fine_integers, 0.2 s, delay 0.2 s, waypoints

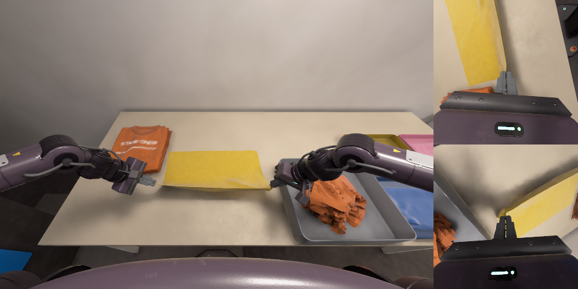R 392 -218 150, 18 33 -93, 26 89 37, 2. L 395 246 154, 18 -40 -90, -90 31 -32, 2. Base. Head 0 50. Camera 131 0 696, 64 0 -77, 0 -100 0
39189,-21813,14969,4428,29240,5382,188,39538,24636,15411,16597,-24803,6798,180,0,0,0,9,8743

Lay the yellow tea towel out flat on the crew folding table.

35189,-21817,11969,4193,30002,3935,0,35538,24633,12411,15310,-25999,5358,32,6,77,0,-72,8733
